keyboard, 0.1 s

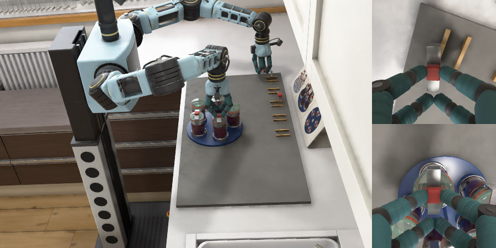R 30 931 1326, 0 100 0, -100 0 5, 12, tips 19 -14 131, 19 14 131, -19 7 129, -19 -7 129. L 235 1005 1712, 0 100 0, 26 0 -97, 11, tips 18 13 131, 19 -15 132, -19 -8 129, -19 8 129. Base. Camera 1064, -6 59 80, 100 9 0

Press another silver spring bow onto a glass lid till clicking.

R> x12 L> r4 s1 x11
